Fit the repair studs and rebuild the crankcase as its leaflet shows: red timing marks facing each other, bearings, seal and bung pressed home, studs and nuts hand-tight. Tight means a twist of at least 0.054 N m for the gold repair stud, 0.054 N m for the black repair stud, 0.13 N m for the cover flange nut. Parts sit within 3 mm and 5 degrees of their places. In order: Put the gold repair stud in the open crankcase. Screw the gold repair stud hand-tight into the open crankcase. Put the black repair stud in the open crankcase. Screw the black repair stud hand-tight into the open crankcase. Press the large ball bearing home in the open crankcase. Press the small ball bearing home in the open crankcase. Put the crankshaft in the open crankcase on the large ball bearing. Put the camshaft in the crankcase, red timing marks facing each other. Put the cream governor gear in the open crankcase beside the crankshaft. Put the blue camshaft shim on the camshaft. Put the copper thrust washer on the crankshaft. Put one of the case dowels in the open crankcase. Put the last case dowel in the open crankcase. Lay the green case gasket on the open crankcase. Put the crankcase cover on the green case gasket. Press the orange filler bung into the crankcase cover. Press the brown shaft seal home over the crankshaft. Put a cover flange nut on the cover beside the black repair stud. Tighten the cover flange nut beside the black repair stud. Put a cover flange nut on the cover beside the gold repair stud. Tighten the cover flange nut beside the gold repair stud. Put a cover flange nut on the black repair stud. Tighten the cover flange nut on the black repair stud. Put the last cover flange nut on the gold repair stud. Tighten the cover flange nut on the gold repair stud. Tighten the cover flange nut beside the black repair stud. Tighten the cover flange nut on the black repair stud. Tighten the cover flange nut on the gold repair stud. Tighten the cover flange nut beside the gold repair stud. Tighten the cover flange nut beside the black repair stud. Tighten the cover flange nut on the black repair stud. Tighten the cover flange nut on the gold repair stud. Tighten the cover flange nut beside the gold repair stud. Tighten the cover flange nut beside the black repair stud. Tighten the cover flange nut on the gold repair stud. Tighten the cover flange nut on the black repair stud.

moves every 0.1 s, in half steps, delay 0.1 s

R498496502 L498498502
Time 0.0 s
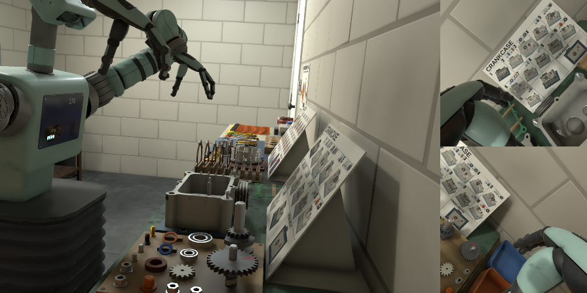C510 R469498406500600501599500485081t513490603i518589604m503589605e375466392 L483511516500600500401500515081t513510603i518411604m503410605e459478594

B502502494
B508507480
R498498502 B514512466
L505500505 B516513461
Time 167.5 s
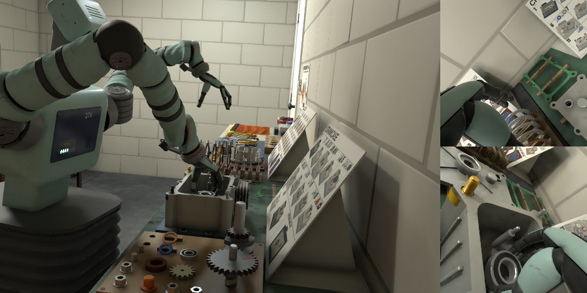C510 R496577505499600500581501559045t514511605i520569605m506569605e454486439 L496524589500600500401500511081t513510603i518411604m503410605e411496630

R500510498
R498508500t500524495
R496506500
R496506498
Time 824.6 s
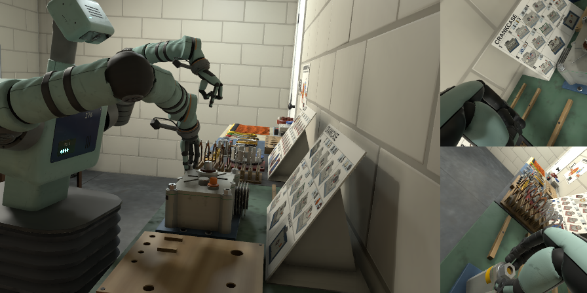C510 R482563527499600501529500596023t513522604i517557605m504557606e459500435 L494522573500600500411500545000t518463567i514460605m505463562e414489627

Rt500505500i500494500m500494500
R498498500500528500500
R498498502500570498500t500504500i500494499m500494499
R496498500500586498500t500503500i500494499m500495499
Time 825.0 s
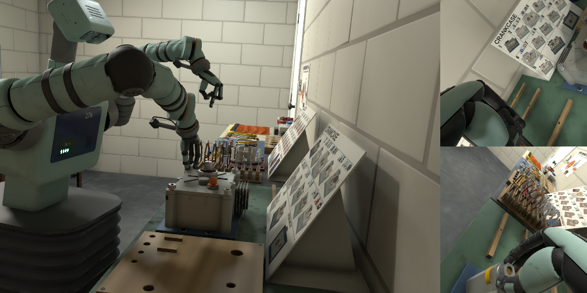C510 R483563527499600500542501591014t513525604i517553606m504552606e458498437 L495522573500600500411500545000t518463567i514460605m505463562e415489627

R494498500502584500500t500504500i500495500m500496500
R498498498502554500500t500505500m500499500e477460548
R500498496t500502500i500499500m500498499
Rt501516495i499489496m500493497
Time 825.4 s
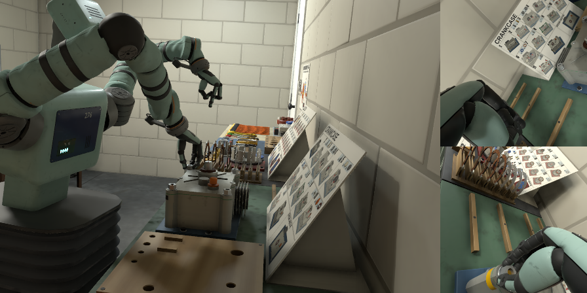C510 R482563528499600501579500561009t513528605i518549606m503550606e452482449 L494522573500600500411500545000t518463567i514460605m505463562e415489627

R500498496500500498500t503527488i499481491m501489495
Rt504531484i498478489m501487494
Rt502526486i499482491m501489495
R502502494t501523489i500484493
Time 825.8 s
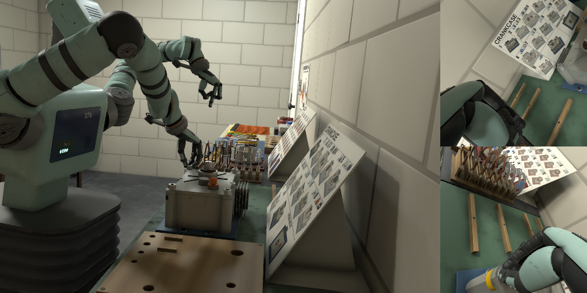C510 R482562528499600501579500561000t516535603i517544604m503550606e451481450 L494522573500600500411500545000t518463567i514460605m505463562e415489627

Rt499514493i499489494m501489495
Rt503503499i499495498m501492497
R493506490t502486506i500509503m501502500
Rt501472510i501519506m501510502
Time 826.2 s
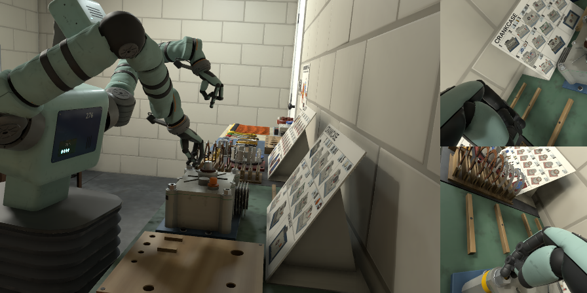C510 R483562528499600501579500561000t512553594i517534599m502544603e451481450 L495522573499600500411499545000t518463567i514460605m505463562e415489627

Rt500471509i501521506m501512502
R492506499498500500500t501478506i501519505
R498512502t501486504i500511503
Rt501495501
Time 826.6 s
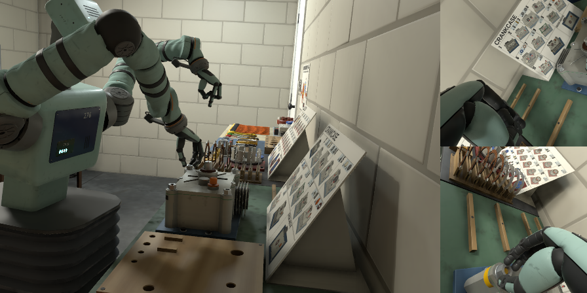C510 R482562527500600500580500560018t512525604i519555605m503556605e451480450 L494522573500600500411500545000t518463567i514460605m505463562e415489627

Ri499501500
R494496496500484500500
R492496497500460500500
R496498496502446500500
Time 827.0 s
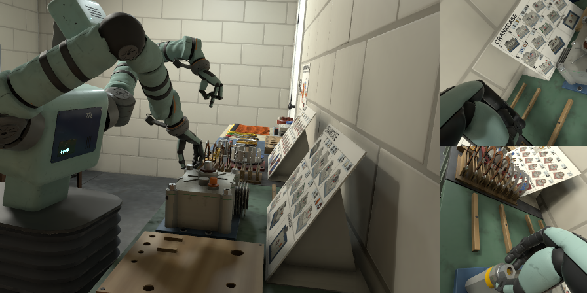C510 R482563527499600500574501568022t513522604i518557605m504557605e452482449 L494522573500600500411500545000t518463567i514460605m505463562e415489627

R498498496502442500500
R500498498500456500500
R498498500500480500500
hold
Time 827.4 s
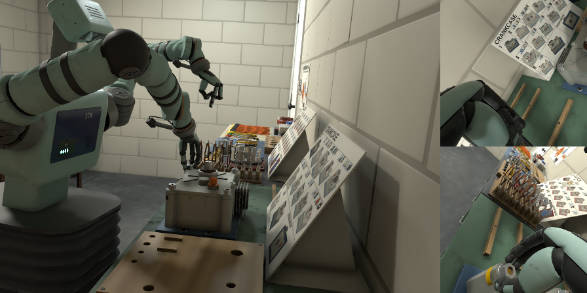C510 R482563527499600500546501589022t513522604i518557605m504557605e456490440 L494522573500600500411500545000t518463567i514460605m505463562e415489627

R496496498
hold
hold
hold
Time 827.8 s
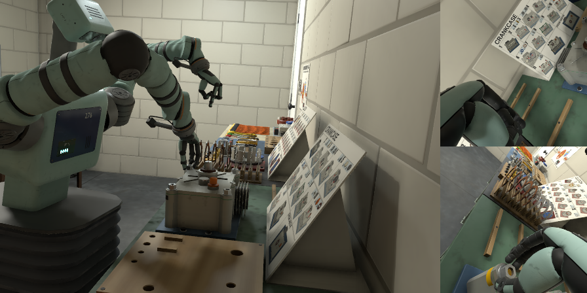C510 R482563527499600500545500589022t513522604i518557605m504557605e456491440 L494522573500600500411500545000t518463567i514460605m505463562e415489627

hold
R498498500
hold
hold
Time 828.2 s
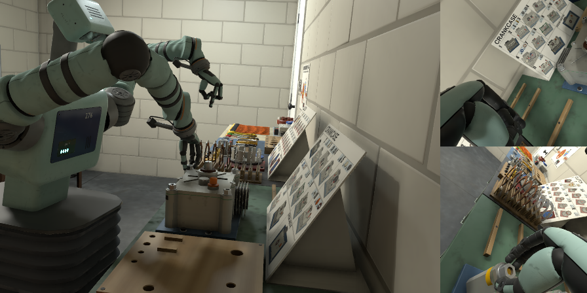C510 R482563527499600500545500589022t513522604i518557605m504557605e456491440 L494522573500600500411500545000t518463567i514460605m505463562e415489627

R498498498500496500500
R498500498500478500500t500505500i500495500m500495500
R498500498502468500500
R498498498500508500500i500495500e493480515
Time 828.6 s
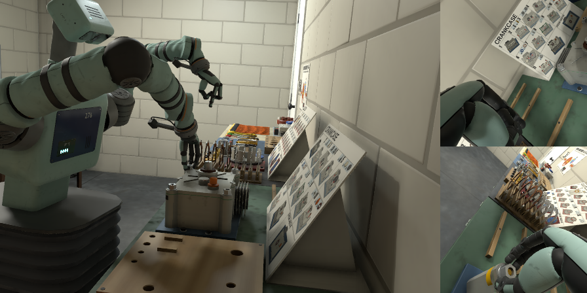C510 R482563527499600500535501594019t513524604i518555605m504555605e457494438 L494522573500600500411500545000t518463567i514460605m505463562e415489627

R498498498500560500500t499504500i500495500m500500499e458400563
R496500500500586498500t499504500i500495500m500501500
R494500500498596500500t500504500i500499500m500501500
R498500498500596500500t500501499i500498499
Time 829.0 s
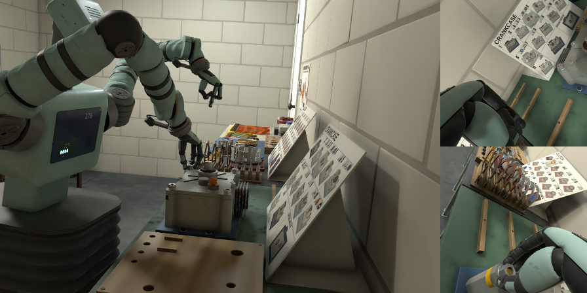C510 R482563527499600500572501569013t512527605i518551606m503555605e451481448 L494522573500600500411500545000t518463567i514460605m505463562e414489627

R502502496500584498500t502517494i499487496m500493498
R502500496500562498500t502517493i499487495e476488564
R498500496500534498500t502517494i499487496m500493498
Rt501497501i500501501m501499500
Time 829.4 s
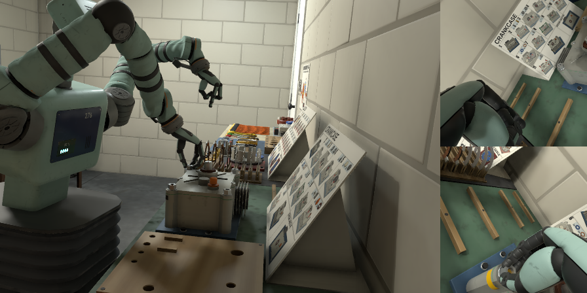C510 R482563528500600501598500521006t511531603i518546604m502554605e443473465 L494522573500600500411500545000t518463567i514460605m505463562e415489627

Rt503511496i499493497m501495498
Rt505526487i497482491m502489495
Rt506535479i497476486m501486494
Rt507535480m502487494
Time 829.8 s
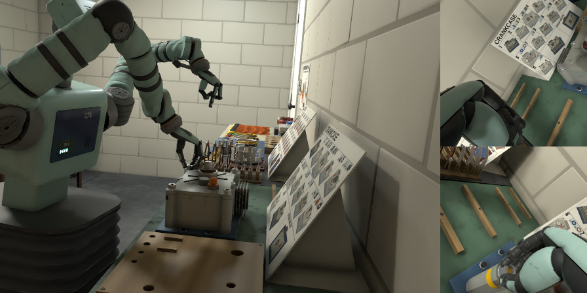C510 R481563528500600501598500519003t511533603i521546605m502551605e442473466 L494522573500600500411500545000t518463567i514460605m505463562e415489627

R504498496t505522489i496485492m502493496
R508496495t503499500i498503499m501501499
Rt503480506i502522507m501502499
Rt502474508i501523507m501503500
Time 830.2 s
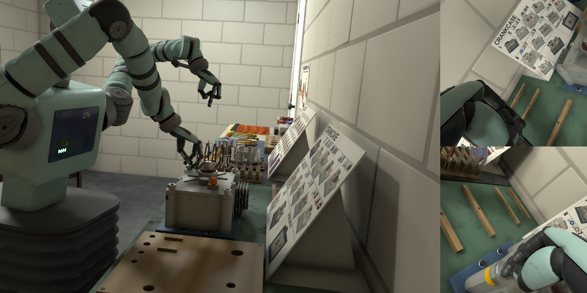C510 R482562527500600501598500519000t510545597i517535599m503553605e442472466 L494522573500600500411500545000t518463567i514460605m505463562e415489627

Rt503480506i501519506
Rt502488503
Rt501496501
R498498498500490500500i500501500
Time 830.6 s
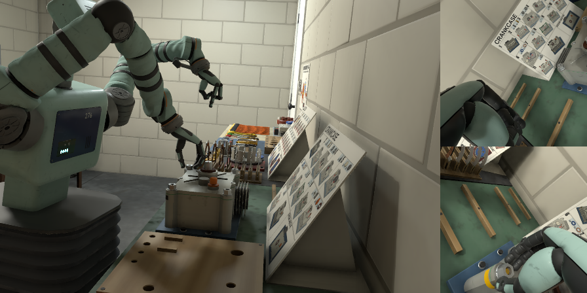C510 R482563527500600501598500519022t512522605i518557606m503556605e442473466 L494522573500600500411500545000t518463567i514460605m505463562e415489627

R498498500500456500500
R498498498500422500500i500499499
R498500494500406500500
R498500496502412500500
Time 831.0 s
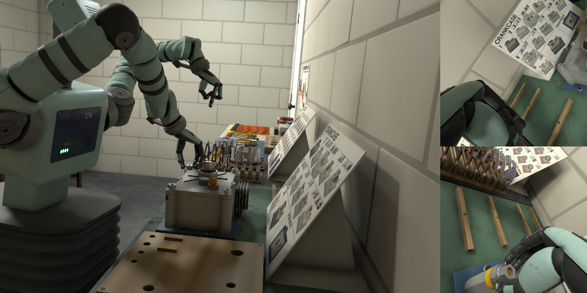C510 R482563527499600500582501557022t513522604i518557605m503556605e448476456 L494522573500600500411500545000t518463567i514460605m505463562e415489627

R500498498502448500500
hold
hold
hold
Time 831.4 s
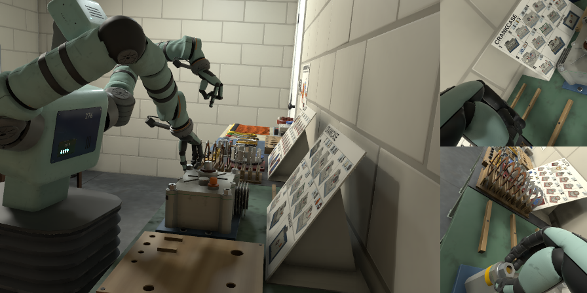C510 R483563527499600500560500580022t513522604i518556605m503556605e453483446 L494522573500600500411500545000t518463567i514460605m505463562e415489627

hold
hold
R498498496
hold
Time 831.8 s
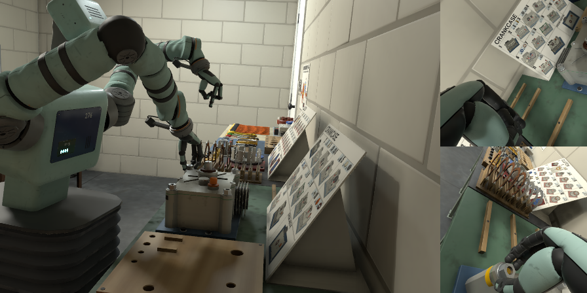C510 R482563527499600500560500580022t513522604i518556605m503556605e453483445 L494522573500600500411500545000t518463567i514460605m505463562e415489627

hold
R496498498500468500500t500501500i500501500
R496498498500438500500i500500501
R500496496502428500500
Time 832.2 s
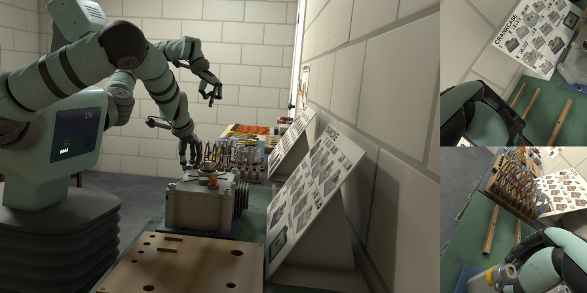C510 R482563527499600499546501589022t513522604i518556605m503556605e454486443 L494522573500600500411500545000t518463567i514460605m505463562e415489627

R500496496502432500500
R498498496502456500500
hold
hold
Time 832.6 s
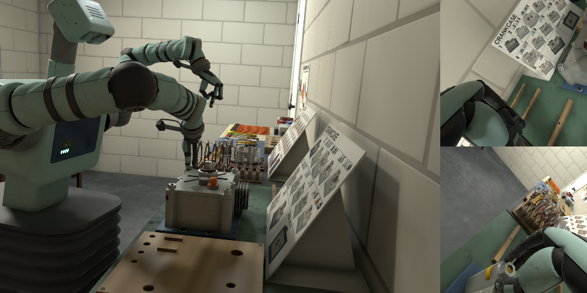C510 R482563527500600500508500600021t513523604i518557606m503557605e460505435 L495522573500600500411500545000t518463567i514460605m505463562e415489627

R496498500
Rt500502500i500495499m500498500
R500498498500504500500t500505500i500493499m500495500
R500498500500514500500
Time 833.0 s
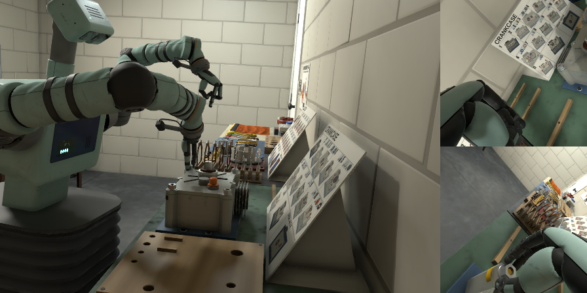C510 R482563527499600500508500600019t513523604i518554606m503556605e461505435 L494522573500600500411500545000t518463567i514460605m505463562e415489627

R498500500500546500500t500505500i500495500m500495500
R498500500500576500500t500505500i499496500m500495500
R498500498500588500500m500495500e436358591
R498500498500588500500t502516495i499489496m500495498
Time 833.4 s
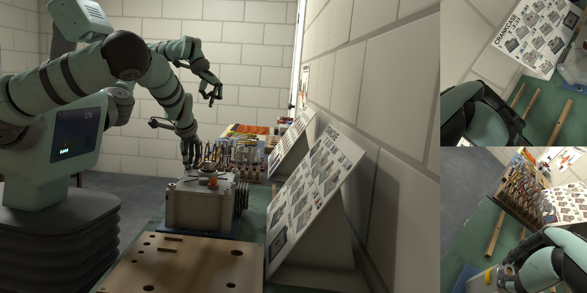C510 R482563527499600500548500588010t512527605i518550606m503551606e456491440 L494522573500600500411500545000t518463567i514460605m505463562e415489627

R498502498498586500500t501503499i500497499m500498499
R500500496500578498500t501516494i499488496m501494497
R502500494500566498500t502525488i498484493m501490496e465474571
R500502494500540500500t504530485i498481491m501487495
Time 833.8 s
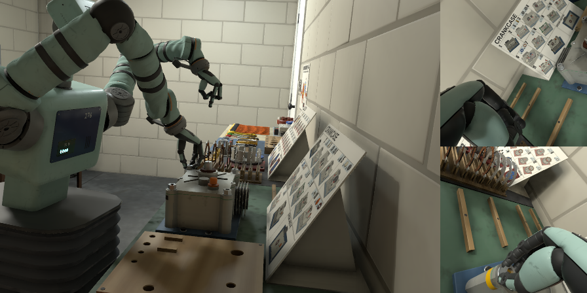C510 R482563528499600501589500545006t513530604i519546605m503551605e445473459 L494522573500600500411500545000t518463567i514460605m505463562e415489627

R500502496500516498500t504527486i497484491m501488495
R504502500t503522490i494488494m501491496
Rt503515493i498493496m502491495
Rt504506498i500502502m503488495
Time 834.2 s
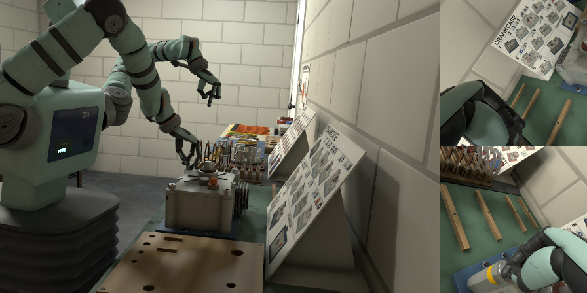C510 R481562527501600501595499532000t510547598i516533599m501551606e441470465 L493521573500600500411500545000t518463567i514460605m505463562e415489627

R504506500t502482508i501515507m502497499
Ri502517508m501500501
R494504498t502477508i501521507m501507502
R492506499t502480504i501519503m501511501
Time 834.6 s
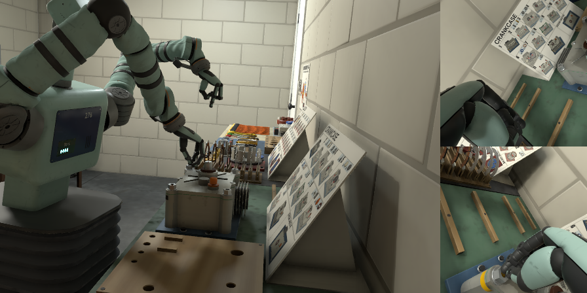C510 R483561527500600501595499533000t510538602i518542603m502548605e441470465 L494522573500600500411500545000t518463567i514460605m505463562e415489627

R498506500498498502500t502486502
Ri500507501
Rt500497500i499501500
hold
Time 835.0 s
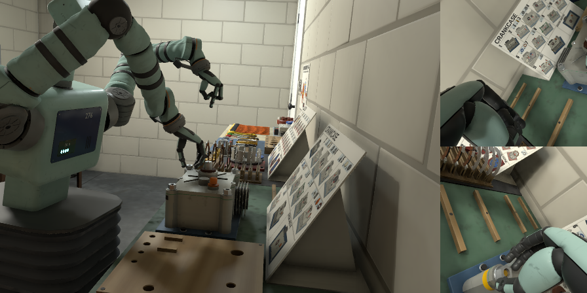C510 R483562527499600501594501533023t513522605i518558605m503557605e441471465 L495522573500600500411500545000t518463567i514460605m505463562e415489627

hold
hold
hold
R498498500
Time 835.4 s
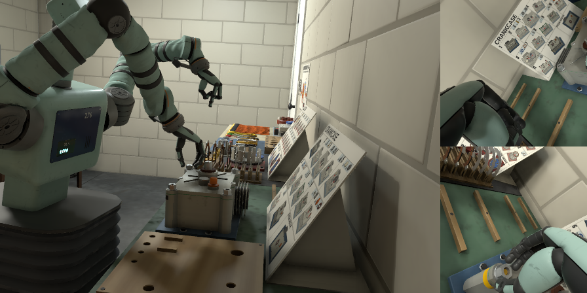C510 R482562527500600501594500533022t513522604i517557605m503557605e441470465 L494522573500600500411500545000t518463567i514460605m505463562e415489627

R498498500
hold
hold
R496500500500460500500
R496502500500418500500
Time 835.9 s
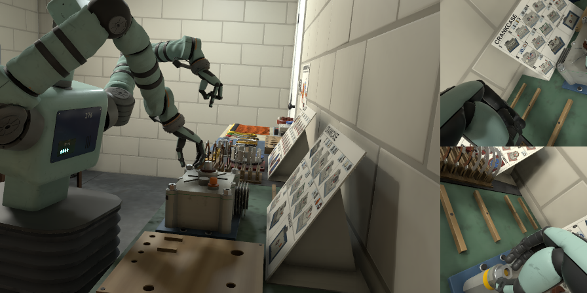C510 R482562527499600501594500533022t513522604i517557605m503557605e441470465 L494522573500600500411500545000t518463567i514460605m505463562e415489627

R500504494500406500500
R502504494502412500500e564590403
R500500498504444500500
R500498498502478500500
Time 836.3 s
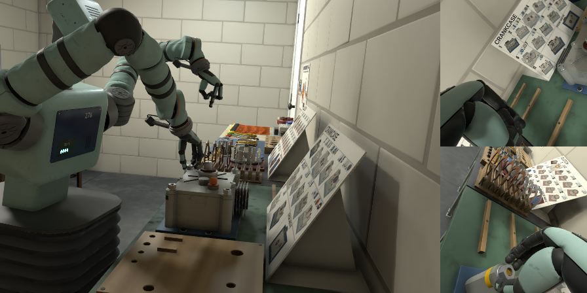C510 R482563528499600499556501583022t513522604i517557605m503557605e452483446 L494522573500600500411500545000t518463567i514460605m505463562e415489627

hold
hold
R496498498
hold
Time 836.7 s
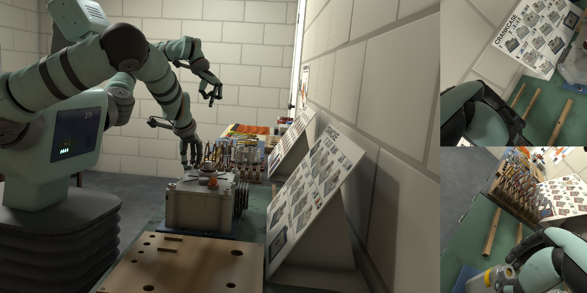C510 R482563528499600500547500588022t513522604i517557605m503557605e455487443 L494522573500600500411500545000t518463567i514460605m505463562e415489627

R500492496t500499500i500501500m500501500
R500482498
R514474497500498500500
R542472495500494500500t500499500
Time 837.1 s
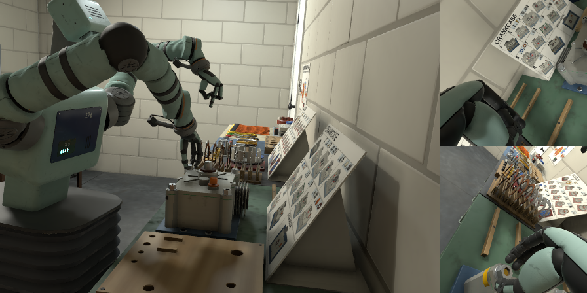C510 R483562527499600500547500588024t513522604i517557605m503558606e454487442 L494522573500600500411500545000t518463567i514460605m505463562e415489627

R570480491500488500500
R589490486500486500500
R595498484500486498500
R587498486502486498500
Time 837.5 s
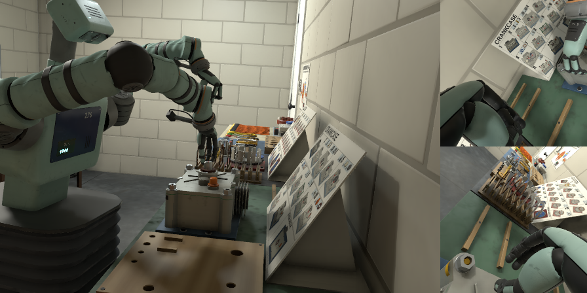C510 R497558526498600500540501591025t512521604i517558605m503558606e459498439 L494522573500600500411500545000t518463567i514460605m505463562e415489627

R568502491502490498500
R542516495500494498500
R522524497
R508520499
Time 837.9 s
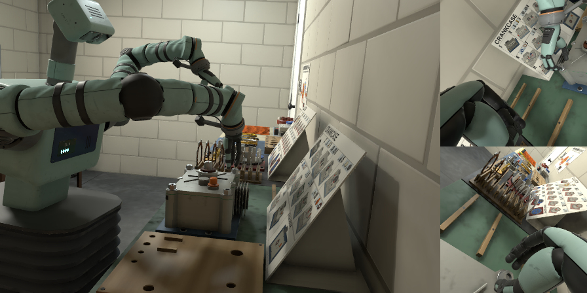C510 R513560523498600500533500595025t512521604i517558605m503558606e463511443 L494522573500600500411500545000t518463567i514460605m505463562e414489627

R502512500500500498500
hold
hold
hold
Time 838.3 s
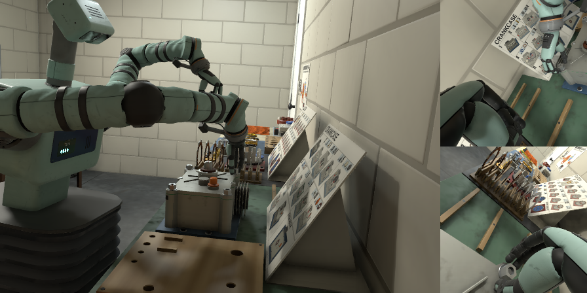C510 R515563523499600500532500595025t512521604i517558605m503558606e463513444 L494522573500600500411500545000t518463567i514460605m505463562e415489627

Re502518500
R496498498e504538496
Re504552498
Re504556504
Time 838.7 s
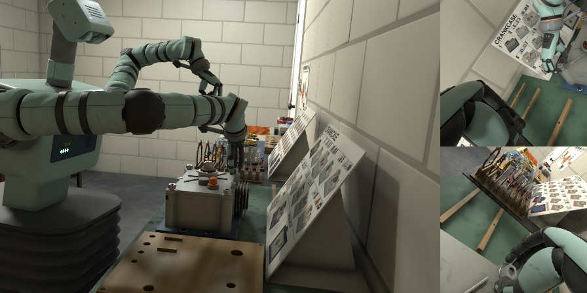C510 R514563523499600500532500595025t512521604i517558605m503558606e464517444 L494522573500600500411500545000t518463567i514460605m505463562e415489627

Rt500505500i500496500m500494500e502544506
R498496498
R498496498500502500500i500495500m500494500
R498496498500504500500t500504500i500495500m501500499
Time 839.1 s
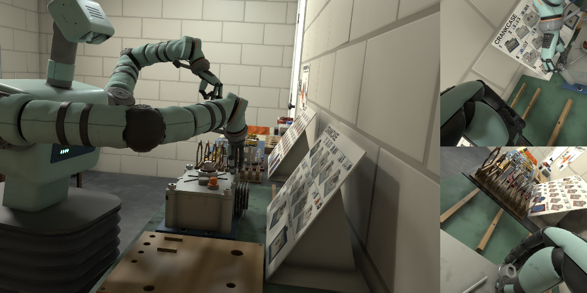C510 R515563523499600500533500595018t513524604i517555605m503555606e464525444 L494522573500600500411500545000t518463567i514460605m505463562e415489627

R498496498500510500500t500504500i500495500
R496496496500516500500t500501500i500499500m501497499
R498496498500520498500t502514495i500491496m500492498
R498496498500522498500t504527487i499480491m500487495
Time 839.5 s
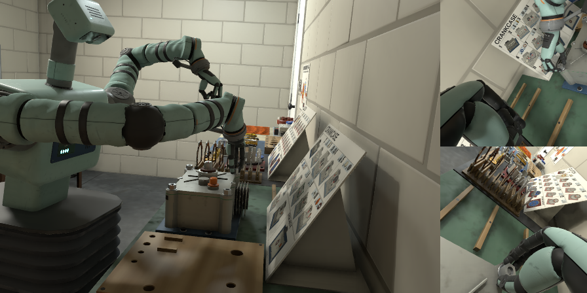C510 R515563523499600500541501591015t512527604i518553606m504554605e464524443 L494522573500600500411500545000t518463567i514460605m505463562e415489627

R498496498500524500500t505535480i499475487m500486493
R498496498502524500500t505533481i499477488
R498496498500522500500i499476489m501486494
R498496498500522500500t504531483i500477489
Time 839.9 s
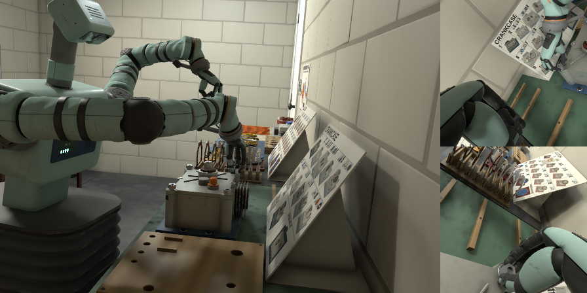C510 R515563524500600501557500582011t513529604i517552605m503552605e464521441 L494522573500600500411500545000t518463567i514460605m505463562e415489627

R498496498500522500500t504530485i499478490
R498496498500522500500t504527487i499481492m501488495
R498496498500522500500t503524489i499483493m501489495
R498496498500522500500t503521491i498485494m500490496
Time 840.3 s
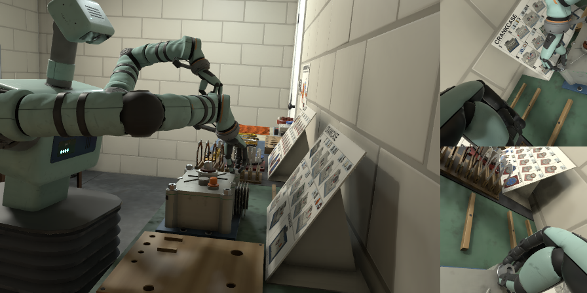C510 R515563524500600501570500571011t512528604i518551605m504553606e464518441 L494522573500600500411500545000t518463567i514460605m505463562e415489627

R498496498498522500500t503519493i499487495m500491496
R498496498498522500500t502517493i501488495
R498496498500524500500t502517494
R498496498500524500500m500492497
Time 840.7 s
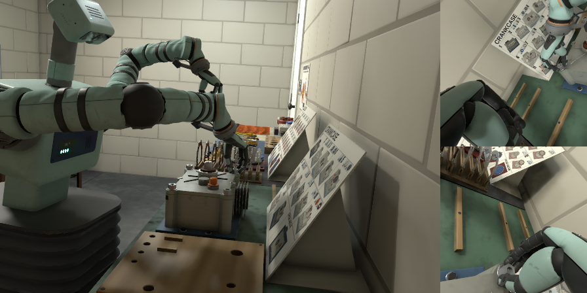C510 R515563524500600500581500558011t513528604i518551605m503552605e463514443 L494522573500600500411500545000t518463567i514460605m505463562e415489627

R498496496500522500500t503522491i499486494m500491496
R496496496500522500500t503524490i498485494m500490496
R496496498500522500500t503526489i498483494m501490496
R496496498500522500500t502519493i499487496m501492497
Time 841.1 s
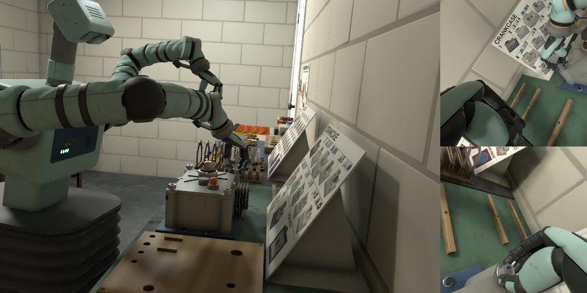C510 R515563524500600501590500543011t512528604i517551605m503551605e463511445 L494522573500600500411500545000t518463567i514460605m505463562e415489627

R496496498500522500500t502517494i500487496m501493497
R498496498500522500500t502515495i500489496
R498496498500522500500t502513495i499490496m501494497
R498496498500522500500t502512496
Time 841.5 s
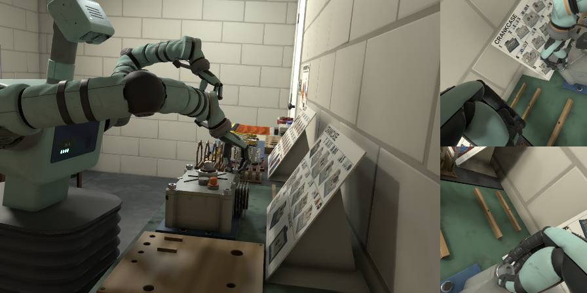C510 R515563524500600501596500527011t512528604i518551605m503551606e463508448 L494522573500600500411500545000t518463567i514460605m505463562e415489627

R496496498500522500500t502511497i499492497m501495498
R496496498500522500500t502513496i499491497
R496496498500522500500t502516494i499489496m501493497
R496494498500522500500t502515495i499490497m500494497
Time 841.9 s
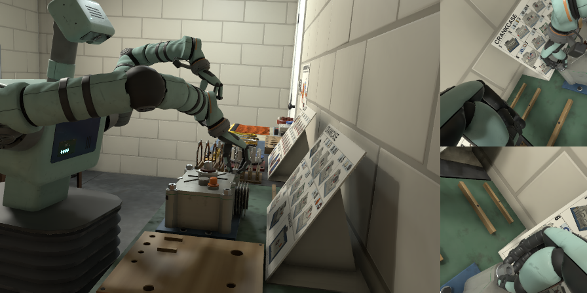C510 R515563524500600501600500510011t512527604i518551605m503551606e462506452 L494522573500600500411500545000t518463567i514460605m505463562e415489627

R496494498500524500500t502516495i499489496m500493497
R496496498500524500500t503518493i499487495m500492496
R496498500500522500500t503513496i500491497m501496499
R498500500500522500500t503513495i500490496
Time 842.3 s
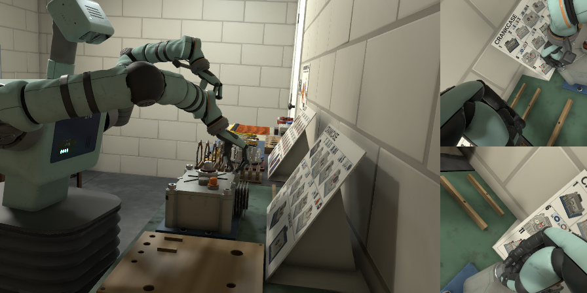C510 R515562523500600501600500492003t512533602i518550605m503547604e461504457 L494522573500600500411500545000t518463567i514460605m505463562e415489627

R498502500500492500500t502511496i499489496m501496499
Rt501507497i499491496m500495498
hold
Ri499495498
